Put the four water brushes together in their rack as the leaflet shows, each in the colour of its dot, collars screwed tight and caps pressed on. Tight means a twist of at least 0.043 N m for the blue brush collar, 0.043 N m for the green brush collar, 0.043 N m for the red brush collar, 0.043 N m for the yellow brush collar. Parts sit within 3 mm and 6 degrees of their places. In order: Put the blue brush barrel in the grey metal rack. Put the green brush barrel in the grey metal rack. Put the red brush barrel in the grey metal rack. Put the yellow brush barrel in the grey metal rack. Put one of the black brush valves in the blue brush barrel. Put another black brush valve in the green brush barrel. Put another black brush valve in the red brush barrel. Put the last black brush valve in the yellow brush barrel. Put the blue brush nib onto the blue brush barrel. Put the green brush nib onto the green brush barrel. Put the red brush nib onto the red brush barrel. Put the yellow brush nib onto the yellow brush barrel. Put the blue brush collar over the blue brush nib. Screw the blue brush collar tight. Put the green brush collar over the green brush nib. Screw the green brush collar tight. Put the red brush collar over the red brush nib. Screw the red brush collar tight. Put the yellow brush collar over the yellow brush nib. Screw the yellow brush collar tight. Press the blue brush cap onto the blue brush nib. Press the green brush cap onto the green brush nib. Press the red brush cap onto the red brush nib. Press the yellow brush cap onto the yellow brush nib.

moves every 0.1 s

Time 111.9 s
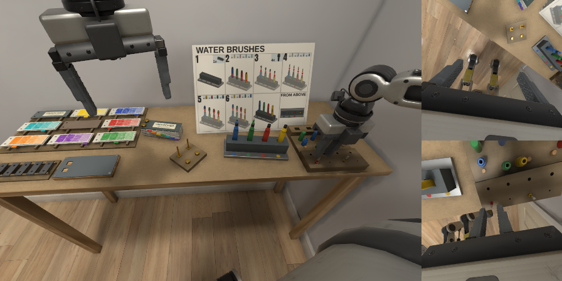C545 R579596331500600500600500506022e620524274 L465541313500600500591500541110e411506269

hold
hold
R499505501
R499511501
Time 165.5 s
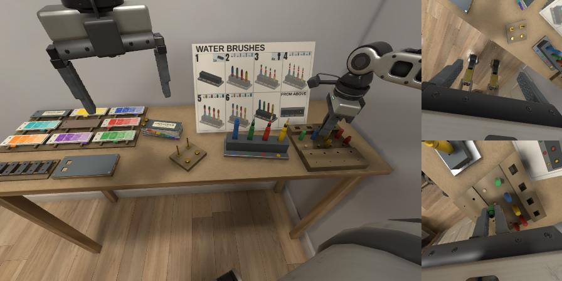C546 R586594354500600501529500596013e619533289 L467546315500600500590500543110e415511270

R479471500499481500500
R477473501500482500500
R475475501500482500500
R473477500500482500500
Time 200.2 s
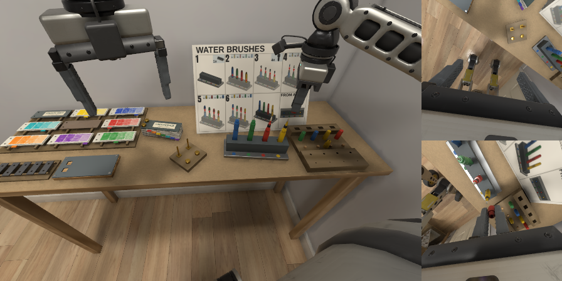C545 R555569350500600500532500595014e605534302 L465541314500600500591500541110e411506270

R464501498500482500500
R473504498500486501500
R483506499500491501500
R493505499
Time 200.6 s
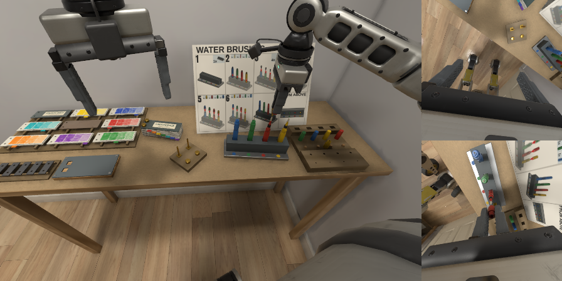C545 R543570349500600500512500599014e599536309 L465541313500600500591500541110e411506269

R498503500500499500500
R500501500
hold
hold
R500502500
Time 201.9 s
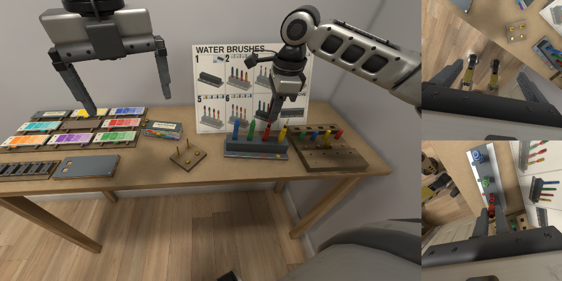C545 R542575349500600500511500599014e599538308 L465541314500600500591500541110e411506269

R500506500
R500506500
R500505500
R500505500
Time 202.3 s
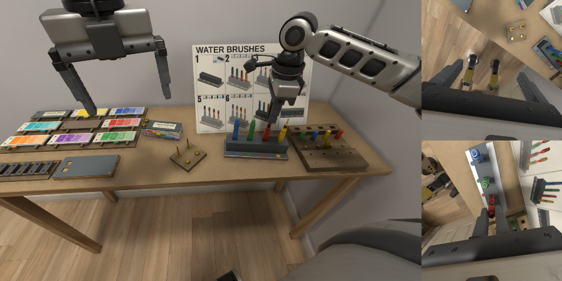C545 R542578349500600500511500599014e600538308 L465541314500600500591500541110e411506269

R500506500
R500506500
R500506500
R500506500
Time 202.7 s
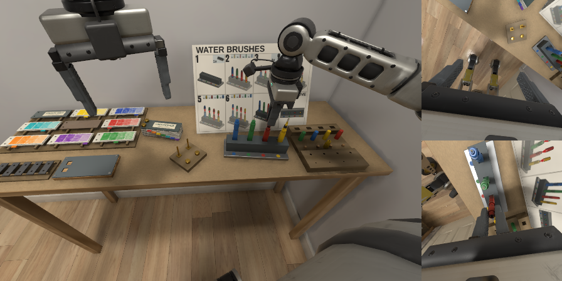C545 R542580349500600500511500599014e600539307 L465541314500600500591500541110e411506269

R500506500
R501505500
R501505500
R500505500
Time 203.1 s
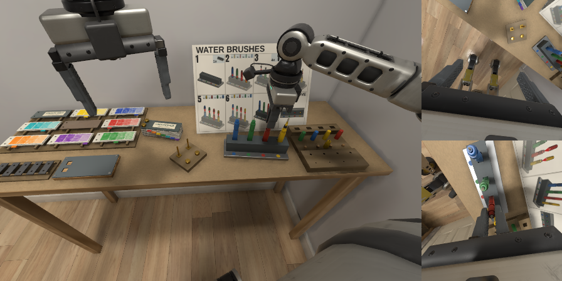C545 R543583349500600500511500599014e600539307 L465541313500600500591500541110e411506269

hold
hold
R500502500500520500500
R500502500500541500500
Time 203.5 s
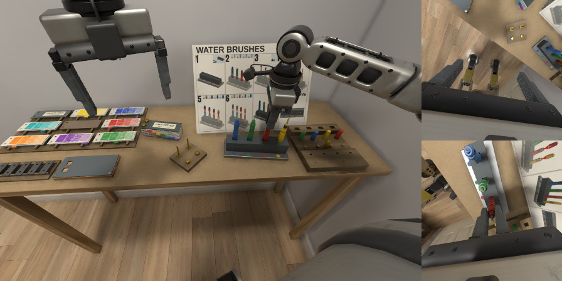C545 R542583349500600500522500598014e600540307 L465541314500600500591500541110e411506270

R500502500500550500500
R500502501500551500500e499499501
R500502501500551500500
R500502500500551500500
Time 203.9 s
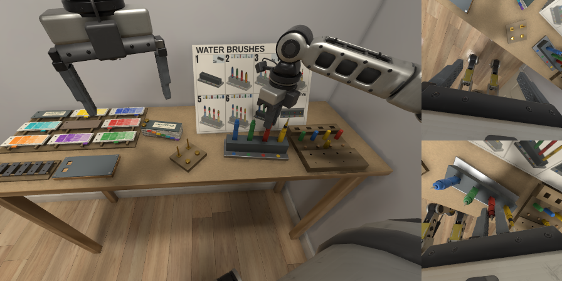C545 R542583349500600500582500557014e600540307 L465541314500600500591500541110e411506270

R500502500500551500500
R500502500500551500500
R501502501500551500500
R501502501500551500500e502498499
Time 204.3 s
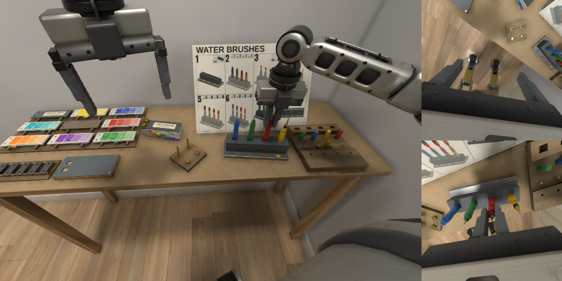C545 R542583349500600500599500487014e600540307 L465541314500600500591500541110e411506270

R501502500500551500500
R501502500500551500500
R501502500500551500500
R500502500500551500500
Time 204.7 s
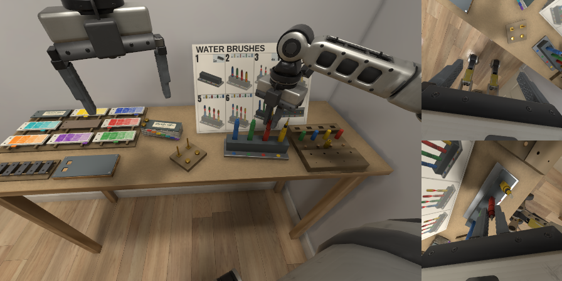C545 R543583349500600500564500423014e600539307 L465541314500600500591500541110e412506270

R500502500500551500500
R501502500500552500500
R501502500500552500500
R501502500499548500514
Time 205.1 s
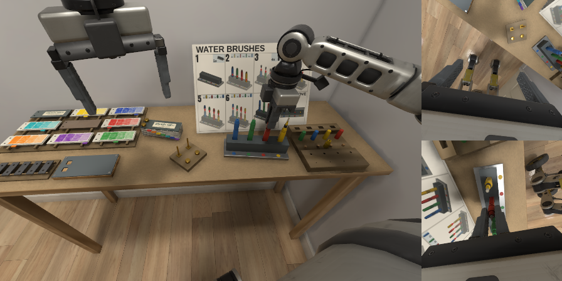C545 R543583349499600501494500400014e600540307 L465541314500600500591500541110e412506270

R500502500499530499508
R500502500500511499500
hold
R500500500500496500500
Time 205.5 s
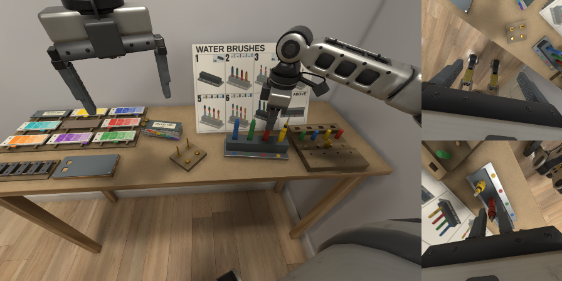C545 R543583349500600500468500405022e600541307 L465541313500600500591500541110e411506269

R500500500500477500500e501495500
R500500500500456500500
R500499500500446500500
R500500500500444500500
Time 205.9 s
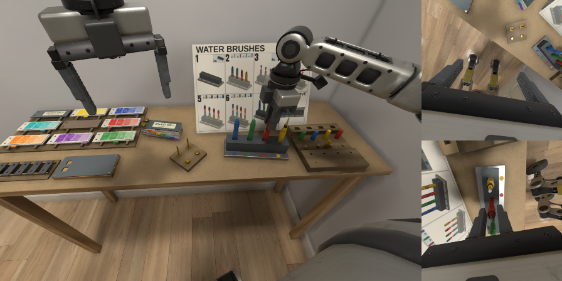C545 R543583349500600500521500402022e600540307 L465541314500600500591500541110e411506270

R500500500500444500500
R500500500500444500500
R500500500500444500500
R500500500500444500500
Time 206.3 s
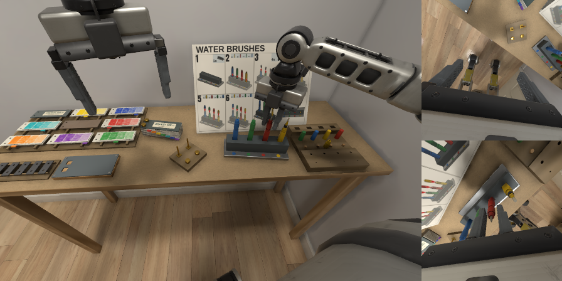C545 R543583349500600500586500449022e600540307 L465541314500600500591500541110e411506269

R500500500500444500500
R500500500500444500500
R500500500500444500500e499497501
R500500500500444500500
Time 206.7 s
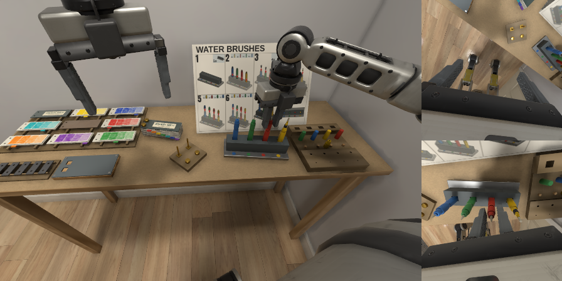C545 R542583349500600500596500529022e600540307 L465541314500600500591500541110e411506269

R500500500500444500500
R500500500500444499500
R500500500500444499500
R500500500500444500500
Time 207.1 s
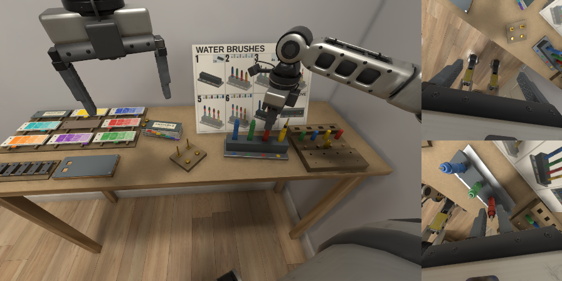C545 R542584349500600500543500590022e600540307 L465541314500600500591500541110e411506269

R500500500500443500500
R500500500500443500500e501495500
R500500500500444500500
R500500500500444500500
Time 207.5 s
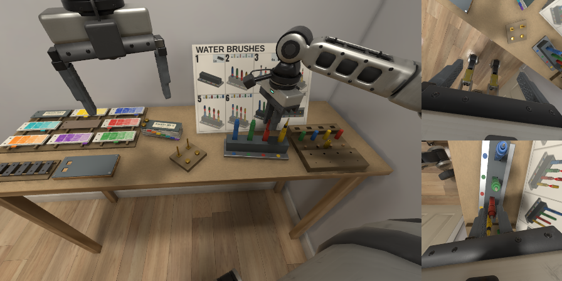C545 R542583349500600500461500592022e600538307 L465541314500600500591500541110e411506269

R500501500500444500500
R500500500500444500500
R500500500500444500500
R500500500500444500500
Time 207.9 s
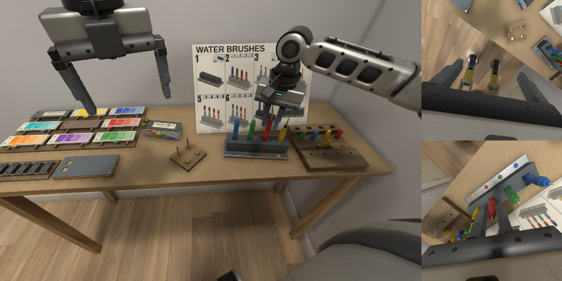C545 R542584349500600500406500534022e600539307 L465541314500600500591500541110e411506269

R500500500500444500500
R500500500500444500500
R500500500500444500500
R500500500500447500500
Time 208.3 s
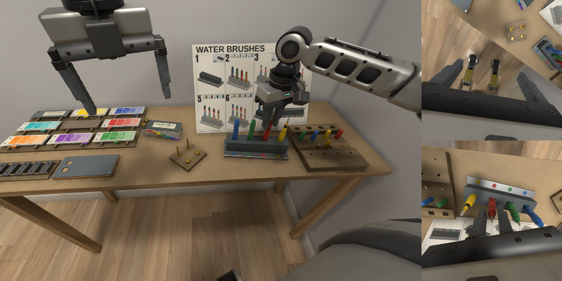C545 R542584349500600500412500453022e600539307 L465541314500600500591500541110e411506269

R500500500500467500500
R500500500500488501500
hold
R500500500500500500478
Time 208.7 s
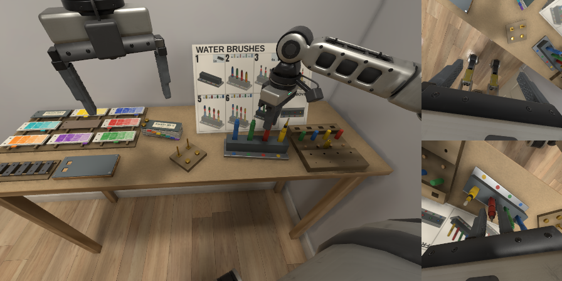C545 R542584349500600500429500429022e600539307 L465541314500600500591500541110e411506269

hold
hold
hold
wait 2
R500500500500523500500e500498500
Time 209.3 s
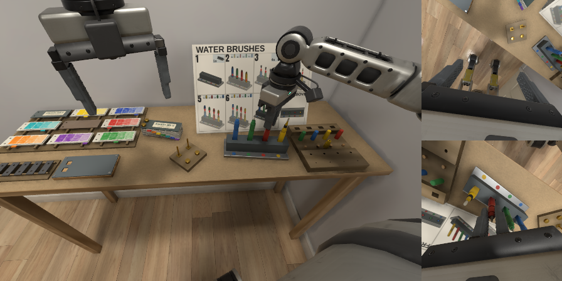C545 R542584349500600500429500429014e600539307 L465541314500600500591500541110e411506269

R500500500500546500500
R501500500500556500500
R501500500500556500500
R500500500500556500500
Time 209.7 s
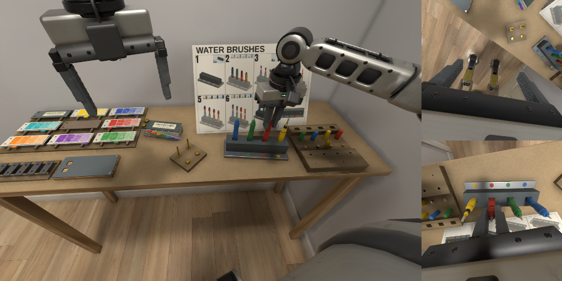C545 R542584349499600500400499496014e600539307 L465542314500600500591500541110e411506270

R500500500500556499500e501498500
R500500500500556499500
R501500500500556500500
R501500500500556500500
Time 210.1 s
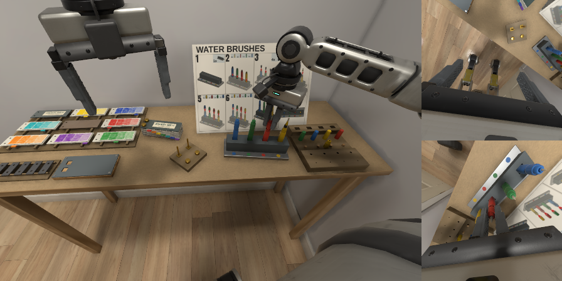C545 R542584349500600500430500571014e601539307 L465541314500600500591500541110e411506269

R501500500500557500500
R500501500500557499500
R500501500500556499500
R501500500499556500500
